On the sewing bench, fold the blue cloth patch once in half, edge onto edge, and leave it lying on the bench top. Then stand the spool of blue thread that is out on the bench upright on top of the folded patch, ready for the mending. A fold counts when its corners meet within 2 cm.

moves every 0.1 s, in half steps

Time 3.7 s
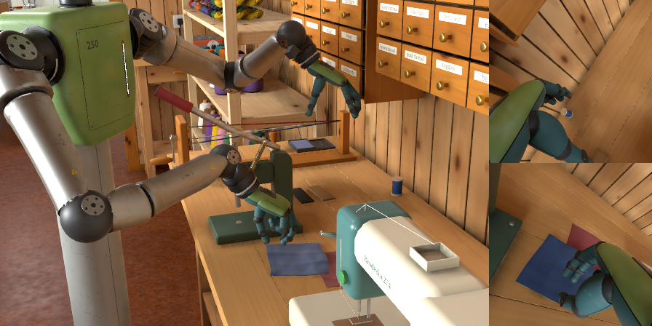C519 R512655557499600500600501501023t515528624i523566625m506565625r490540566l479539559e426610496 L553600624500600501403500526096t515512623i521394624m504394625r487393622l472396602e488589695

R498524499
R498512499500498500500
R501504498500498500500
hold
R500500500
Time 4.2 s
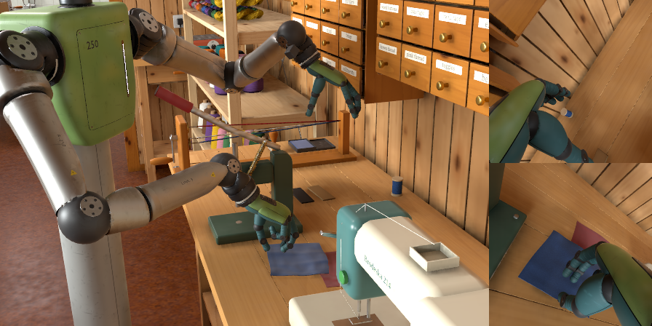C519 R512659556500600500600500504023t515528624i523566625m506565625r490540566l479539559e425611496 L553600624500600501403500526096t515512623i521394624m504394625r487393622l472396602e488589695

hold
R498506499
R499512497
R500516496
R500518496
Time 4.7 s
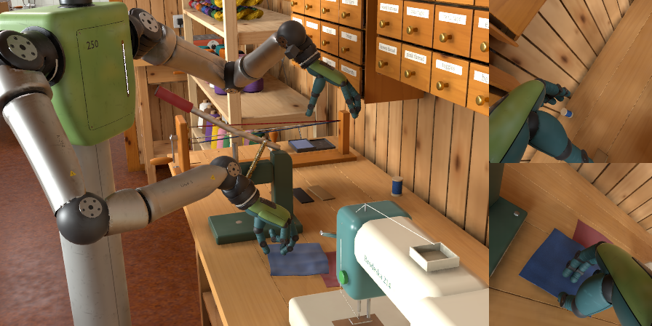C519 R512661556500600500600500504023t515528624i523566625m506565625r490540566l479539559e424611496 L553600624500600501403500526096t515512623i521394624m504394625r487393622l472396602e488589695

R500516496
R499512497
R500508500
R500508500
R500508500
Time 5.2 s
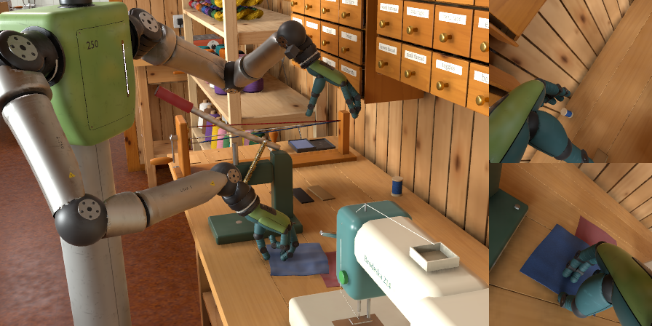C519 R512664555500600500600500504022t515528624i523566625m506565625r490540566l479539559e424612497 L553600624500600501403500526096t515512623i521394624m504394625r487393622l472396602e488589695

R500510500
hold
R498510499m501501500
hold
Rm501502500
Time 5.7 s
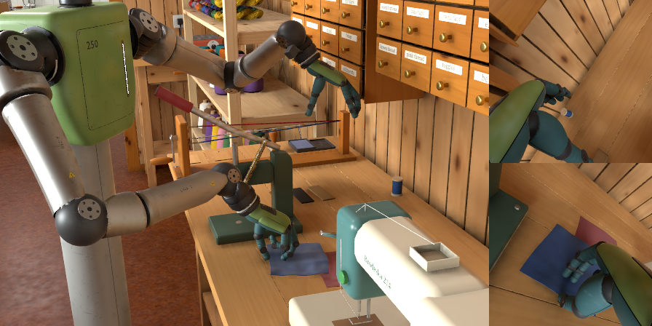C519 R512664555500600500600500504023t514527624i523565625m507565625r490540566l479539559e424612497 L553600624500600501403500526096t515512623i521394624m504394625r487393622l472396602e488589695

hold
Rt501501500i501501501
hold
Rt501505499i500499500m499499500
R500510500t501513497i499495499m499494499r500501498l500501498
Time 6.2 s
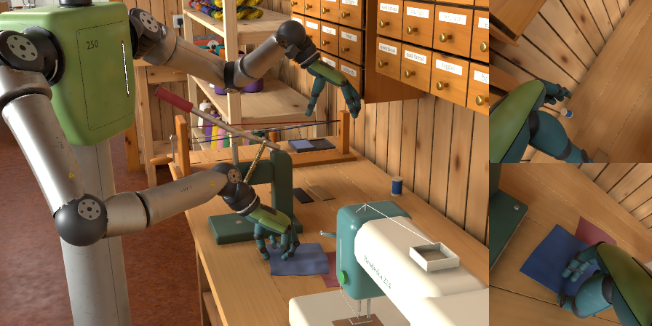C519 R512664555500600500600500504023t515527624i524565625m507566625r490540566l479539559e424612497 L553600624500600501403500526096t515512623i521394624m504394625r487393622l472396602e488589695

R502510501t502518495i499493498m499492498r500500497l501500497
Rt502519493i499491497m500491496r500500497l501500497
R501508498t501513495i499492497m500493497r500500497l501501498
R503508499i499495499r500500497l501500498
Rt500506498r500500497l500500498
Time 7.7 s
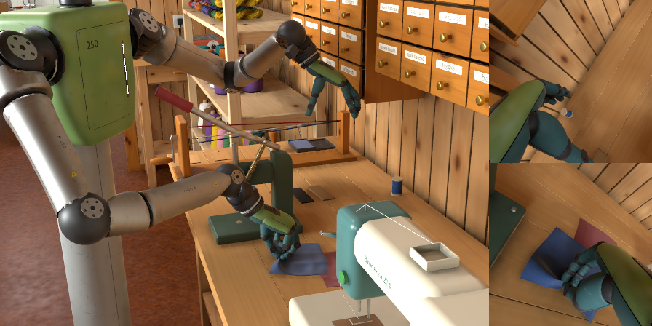C519 R514665556501600500600499504000t516544621i523556623m506555623r490542556l478542551e425612498 L553600624500600501403500526096t515512623i521394624m504394625r487393622l472396602e488589695

Ri499494498
hold
R494506499
R486500498
R475498498t501512495i499493498
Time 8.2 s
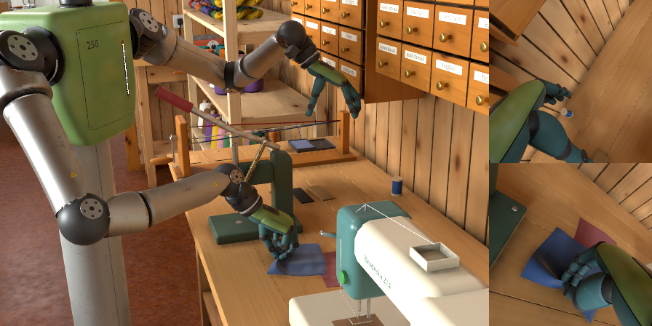C519 R513665555501600500600499504000t516544621i523556624m506555623r490543556l478542551e424612497 L553600624500600501403500526096t515512623i521394624m504394625r487393622l472396602e488589695

R466494498
R468490499
R472488499i499492497m500494498
R487482499
R504474500
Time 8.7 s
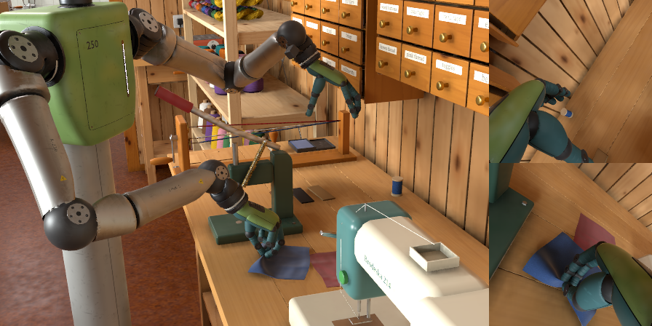C519 R506663555500600500600500504000t516544621i523556624m506555623r490543556l478542551e419613494 L553600624500600501403500526096t515512623i521394624m504394625r487393622l472396602e488589695

R521470502t501513495
R528474501499502502500
R532482501
R535488500500502500500m499494497
R534498502t501513494i498491497
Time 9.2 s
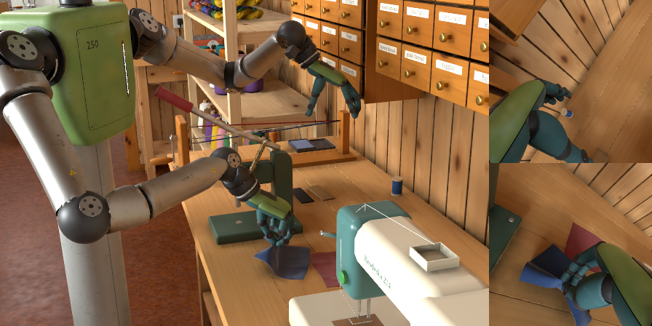C519 R513656555499600500600501502000t516544622i523556624m506555624r490543556l478542551e426610496 L553600624500600501403500526096t515512623i521394624m504394625r487393622l472396602e488589695

R534504502500502500500
R530510502e521494511
R522516501
R515520500
R508522501500502500500t501514494m500494497
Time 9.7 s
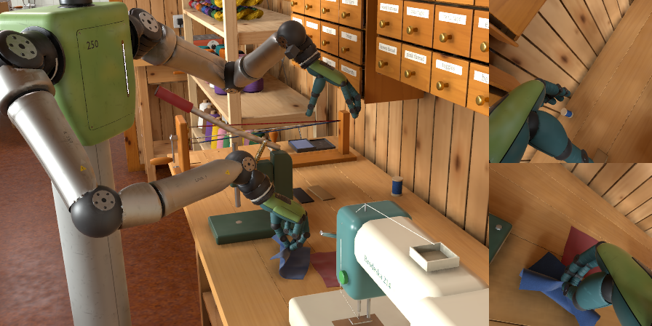C519 R520659555499600500600501501000t516544622i523556625m506554624r490543556l478542551e430609500 L553600624500600501403500526096t515512623i521394624m504394625r487393622l472396602e488589695

R503518499
R500508500
Ri499491497
hold
hold
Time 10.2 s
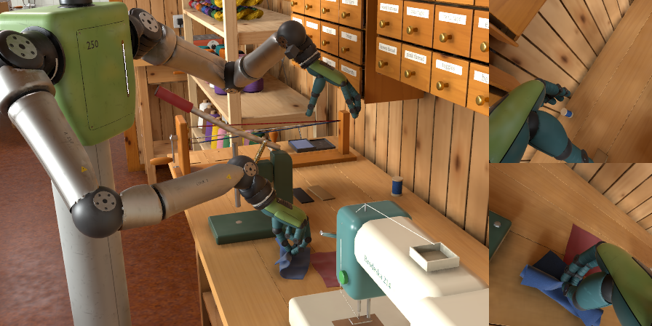C519 R521661555499600500600501501000t516544622i523556625m506554624r490543556l478542551e430610501 L553600624500600501403500526096t515512623i521394624m504394625r487393622l472396602e488589695

R500498500m499493497
R502494496500506500500
R503488493501514498500
R501488492501520498500
R501492492500522500500
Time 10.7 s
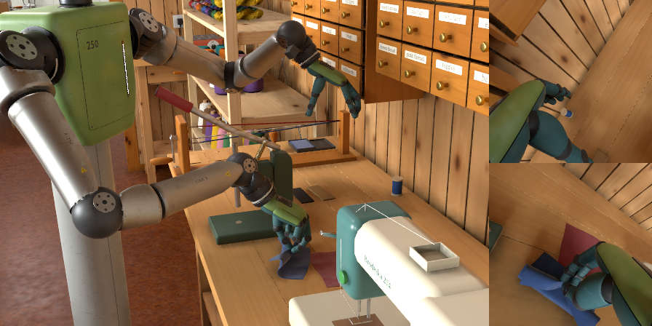C519 R521659554500600500600500491000t516544622i523555625m505554624r490543556l478542551e430611501 L553600624500600501403500526096t515512623i521394624m504394625r487393622l472396602e488589695

R501498492500522500500
R501502492498518499500
R502508494498512499500
R501512498500508500500
hold
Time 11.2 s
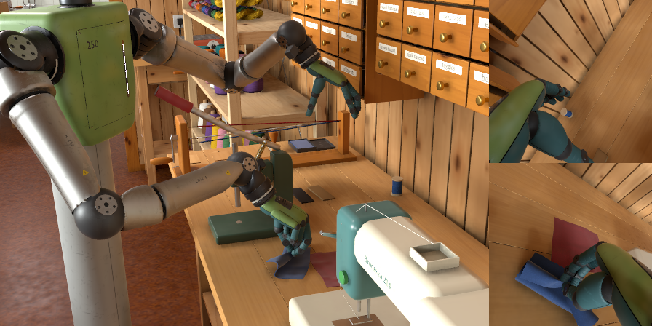C519 R521660553500600500597500477000t516544622i523555625m505554624r490543556l478542551e430613505 L553600624500600501403500526096t515512623i521394624m504394625r487393622l472396602e488589695

hold
hold
hold
R501506498
R501512498
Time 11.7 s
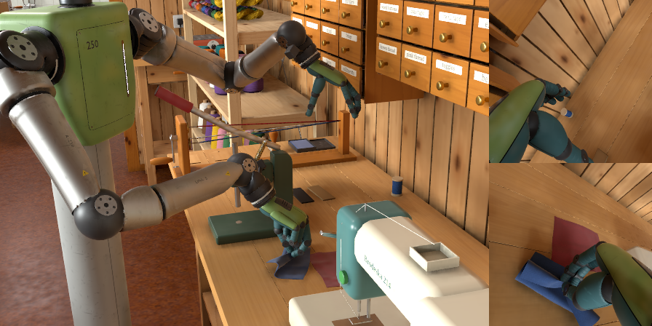C519 R521661552500600500597500476000t516544622i523555625m505554624r490543556l478542551e430613505 L553600624500600501403500526096t515512623i521394624m504394625r487393622l472396602e488589695

R500516500
R502514501
R503510499
R501508498
hold
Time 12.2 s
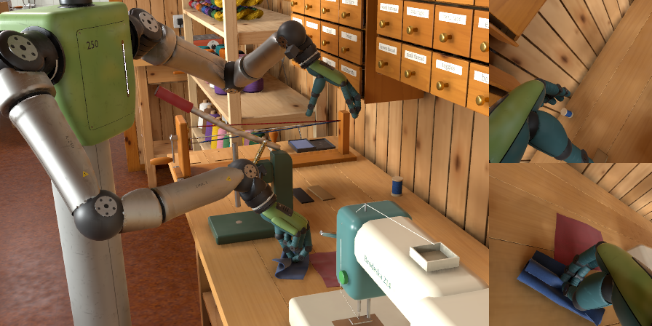C519 R522665552500600500597500476000t516544622i523556625m505554624r490543556l478542551e429614506 L553600624500600501403500526096t515512623i521394624m504394625r487393622l472396602e488589695

hold
hold
hold
R501500498
R503498499t501511496i499493497m501496498r499499501l500500501
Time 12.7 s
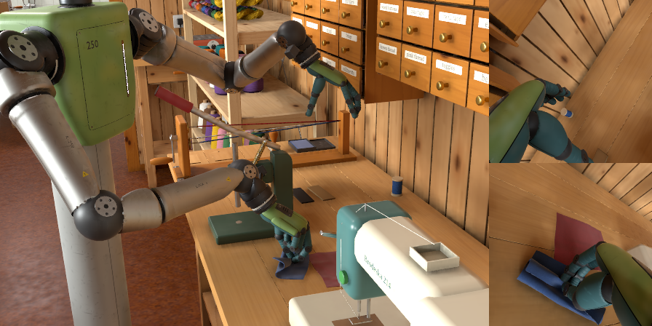C519 R522664552500600500597500476000t516544622i523556625m505554624r490543556l478542551e429614506 L553600624500600501403500526096t515512623i521394624m504394625r487393622l472396602e488589695

R505498498499500497500t499500500i500500499m501502500r500498504l500500503
R507496499t499492502i500503500m501505501r500497508l500499505
R504494500500500496500t498485502i500508500m500510501r500499505l501498507e504496495
R504490502498500495500t499489502i500504501m500505501r500500503
R503488499499500493500t500490501i500507501m500507501r500500502l501499503
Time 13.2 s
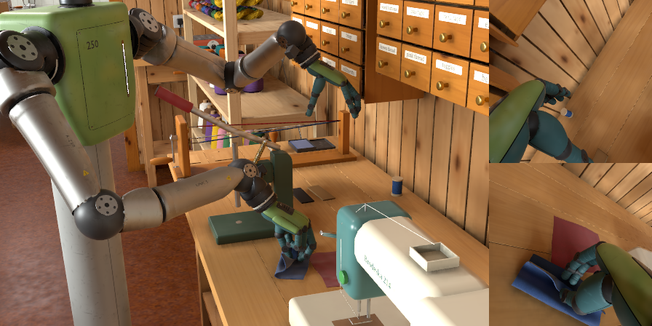C519 R523663552503600499597497476015t515532624i524562625m506562625r490541563l479540558e430613505 L553600624500600501403500526096t515512623i521394624m504394625r487393622l472396602e488589695

R502486501500500491500t500497500i500503500m500502500r500500502
R503484499498500490500t500493500i500507500m500507500r500500502
R504484500497500492500r500500502
R502492501
R500498500
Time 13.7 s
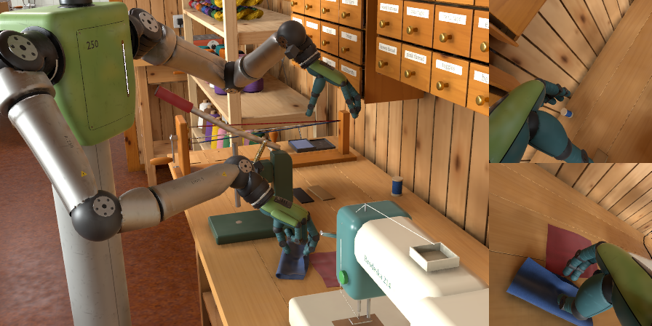C519 R524659552510599497597490476029t515525624i524569625m506569625r490541565l479539559e429613504 L553600624500600501403500526096t515512623i521394624m504394625r487393622l472396602e488589695

hold
hold
hold
Lr500502500
Li501500500m501500500r500520501l501508504
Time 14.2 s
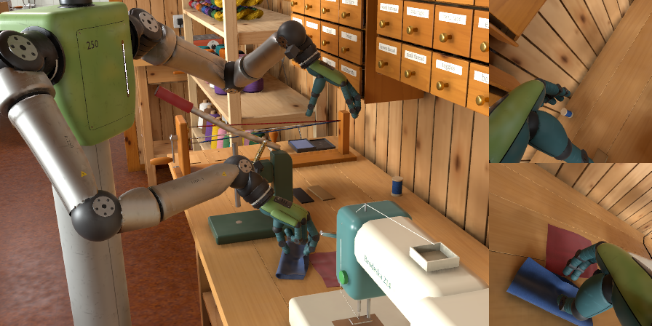C519 R524659552510599497597490476030t515524624i524569625m506569625r490540566l479539559e429613504 L553600624500600501403500526096t515512623i521394624m504394625r487394622l472396602e488589695

Li502500500m502500500r501551487l503537506
Li502500500r502562458l507561486
Lr502542447l506553460
Lr502516462l505527456
Lr501502486l501504474
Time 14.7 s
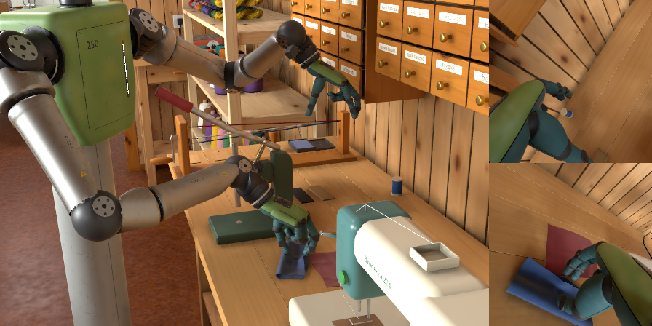C519 R524659552510599497597490476030t515524624i524569625m506569625r490540566l479539559e429613504 L553600624500600501403500526096t515512623i523394624m506394625r490460572l479462572e488589695

Lr500500498l500500491
R500498500t500498500i500503500m500503500 L500502500t500498501i501506501m500503500r500499496l500499494
R499484497500502500500t500493500i500507500m500507500 L503518499t500492501i501511501m500508500l500500496
R496468494502504501500 L504536500503500499500t500489501i500514501m500512500
R491452492501504503500 L505552498511504496500t500488501i500512500m500512500
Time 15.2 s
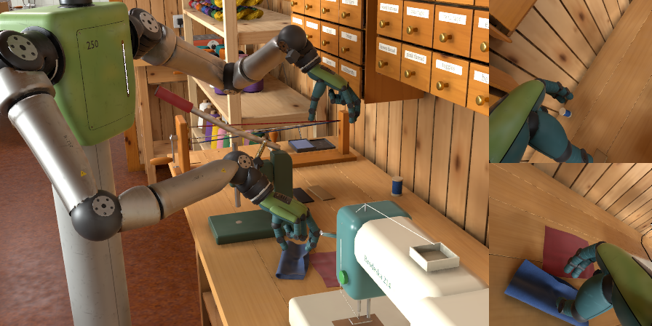C519 R524656551510599498596490475041t515519624i524575625m506575625r490540566l479539559e429613503 L554604623500600502403500526086t515505624i524406626m506402625r490460566l479461560e487590695

R485444485501504503500 L509564495518510493500t500488500i500511500m500512500
R470446463501504503500e487482459 L511578494522512490500t500488500i500510500m500512500
R457454444501504503500e470480443 L515584496523512488500t500489500i500505500m501511500
R449468432500506504500 L524582500523512488500t500495500i500504500m501505500
R445484426 L537578505524510489500t500496500m500503500
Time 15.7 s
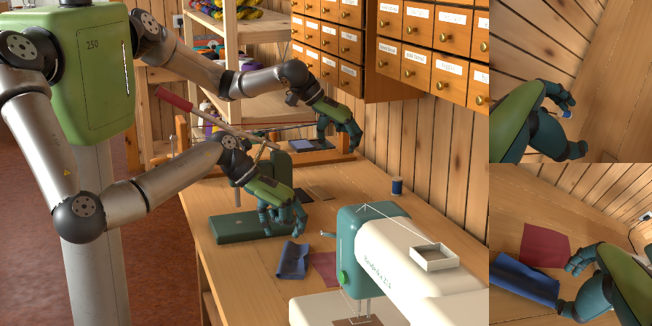C519 R514643540507600498595492471044t515517624i524576625m506576625r490540566l479539559e423609492 L558625623510597521407502536055t515489625i524418626m507419625r490460566l479461560e485595693

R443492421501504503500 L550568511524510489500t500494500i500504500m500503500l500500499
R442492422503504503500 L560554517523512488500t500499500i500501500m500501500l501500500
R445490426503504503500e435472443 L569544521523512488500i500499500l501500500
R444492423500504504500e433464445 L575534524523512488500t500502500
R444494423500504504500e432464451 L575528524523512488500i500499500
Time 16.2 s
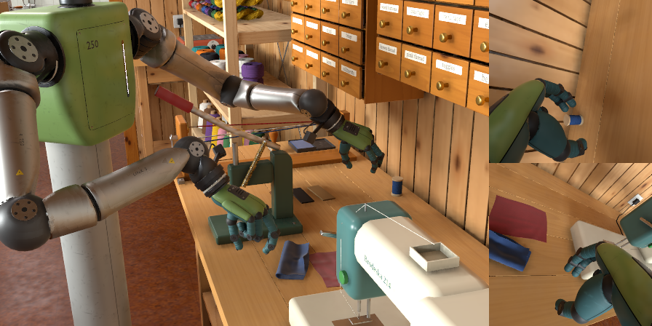C519 R498640519505600499594495467044t515517624i524576625m506576625r490540566l479539559e404603476 L576639629523589540411502546052t515487625i524420626m507420625r490460566l479461560e488598686

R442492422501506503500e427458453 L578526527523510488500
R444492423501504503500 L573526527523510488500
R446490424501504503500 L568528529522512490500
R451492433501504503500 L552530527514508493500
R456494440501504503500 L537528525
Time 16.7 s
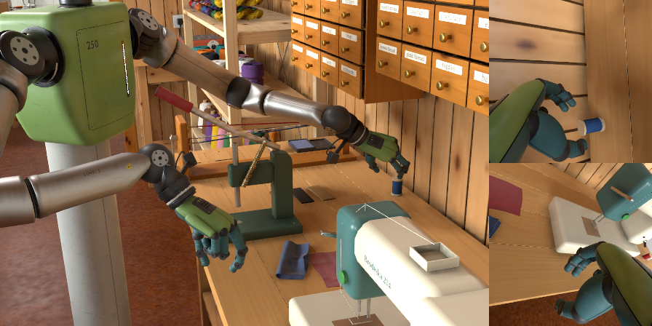C519 R482638498503600499593497463044t515517624i524576625m506576625r490540566l479539559e383590465 L595647637535577554416499555052t515487625i524420626m507420625r490460566l479461560e493597678

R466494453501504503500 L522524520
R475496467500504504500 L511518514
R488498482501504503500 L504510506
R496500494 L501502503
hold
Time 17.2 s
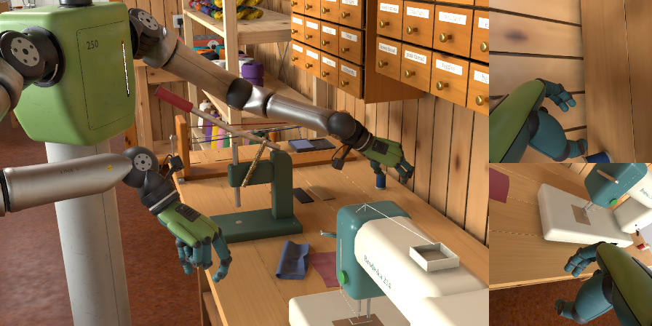C519 R477637491501600500592500460044t515517624i524576625m506576625r490540566l479539559e376584462 L598651640535577554416500555052t515487625i524420626m507420625r490460566l479461560e494598677

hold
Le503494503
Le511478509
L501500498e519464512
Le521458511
